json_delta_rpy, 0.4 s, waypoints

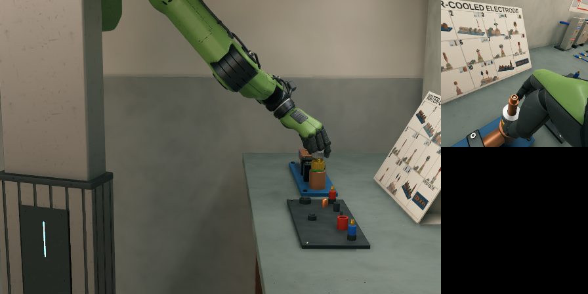R 328 -560 116, 36 -24 -90, -54 -84 1, 26, tips 14 19 124, 15 75 125, 6 43 74, -10 40 66. Base. Camera -1621 -940 560, 92 32 -22, 32 -95 1

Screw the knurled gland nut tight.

{"arm": {"position": {"x": 1.9, "y": 0.6, "z": -2.0}, "rotation": {"roll": 1.2, "pitch": 1.1, "yaw": 49.2}, "grip": 0.17, "thumb": {"thumb_x": 1.1, "thumb_y": 8.4, "thumb_z": -1.0}, "index": {"index_x": 1.0, "index_y": -7.3, "index_z": -1.0}, "middle": {"middle_x": 0.0, "middle_y": 0.0, "middle_z": -3.0}, "ring": {"ring_x": 0.0, "ring_y": 1.0, "ring_z": -2.0}}}
